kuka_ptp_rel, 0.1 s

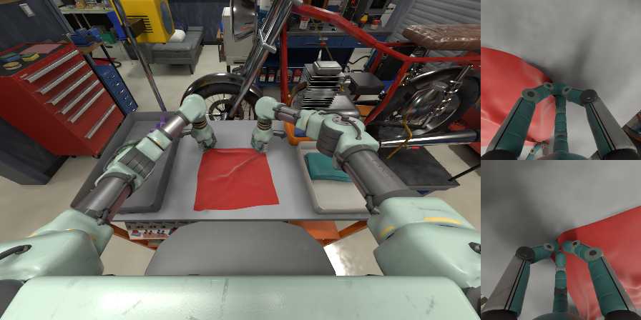R joints 77 10 -94 50 112 -91 -68, 625 -98 896, 0 0 -100, -72 70 0, 7, tips 0 -12 147, 9 5 148, -11 6 148. L joints 60 17 -51 67 91 -121 -58, 617 162 920, 7 0 -100, 70 72 5, 0, tips 0 2 146, 5 -4 145, -11 -7 143. Torso joints 459. Base. Head 0 52. Camera 102 1 1488, 61 0 -79, 0 -100 0

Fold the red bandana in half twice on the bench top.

R: PTP_REL {A1 0.39, A2 0.47, A3 -0.21, A4 1.41, A5 -0.57, A6 0.17, A7 0.48}
R: GRIP(0.0)
R: SET_thumb({thumb_x 0.0, thumb_y 8.5, thumb_z -4.7})
R: SET_index({index_x -11.3, index_y -5.6, index_z -6.8})
R: SET_middle({middle_x 11.3, middle_y -6.5, middle_z -6.8})
L: PTP_REL {A1 -0.02, A2 0.16, A3 0.11, A4 0.41, A5 -0.29, A6 0.26, A7 -0.57}
L: GRIP(16.4)
